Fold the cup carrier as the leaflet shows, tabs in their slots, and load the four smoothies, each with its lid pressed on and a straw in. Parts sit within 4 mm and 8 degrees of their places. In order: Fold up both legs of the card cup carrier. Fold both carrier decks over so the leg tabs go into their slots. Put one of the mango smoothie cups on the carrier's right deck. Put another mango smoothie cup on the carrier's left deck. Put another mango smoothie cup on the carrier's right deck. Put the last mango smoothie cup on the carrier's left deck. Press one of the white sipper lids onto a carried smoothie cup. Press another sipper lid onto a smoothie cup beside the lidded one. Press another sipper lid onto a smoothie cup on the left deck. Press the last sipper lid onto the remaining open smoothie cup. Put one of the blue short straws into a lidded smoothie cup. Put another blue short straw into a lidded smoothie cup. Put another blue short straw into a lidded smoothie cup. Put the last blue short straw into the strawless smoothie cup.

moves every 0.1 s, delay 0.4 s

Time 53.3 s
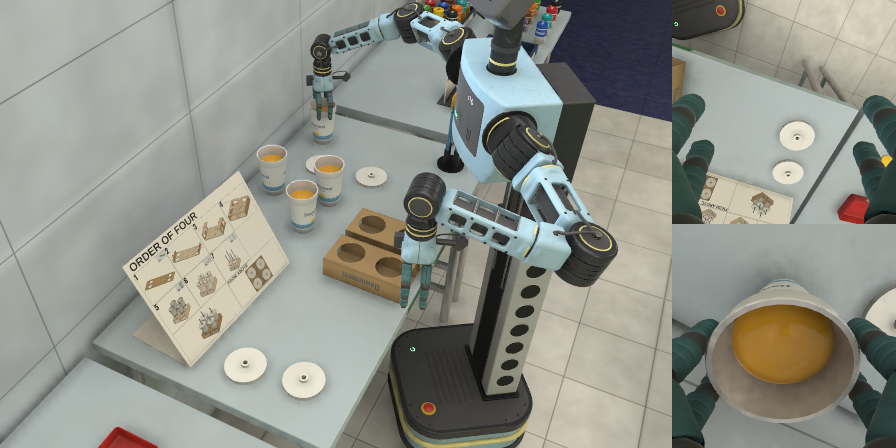C541 R490798740500600500513500401079t519452631i519548631m481546631r481453631e557712718 L541746490500600500487500401104t519560631i519440631m481440631r481560631e614709472

Rt500506502i500490503m500487499r500513500
R501497500t500509501m500487499r500515499
R501491500i500490502m500488499
R501482500
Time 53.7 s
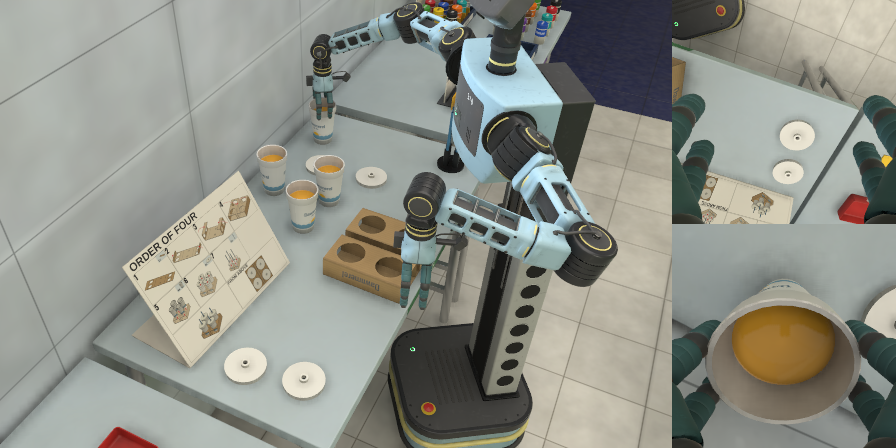C541 R490798740500600500513500401074t519454630i519543627m481546631r481453631e557712718 L541746490500600500487500401104t519560631i519440631m481440631r481560631e614709472

R501469499500499500500t500505500i500490500m500488499
R501458496500497500500
R501448487500494500500
R501442476500491500500
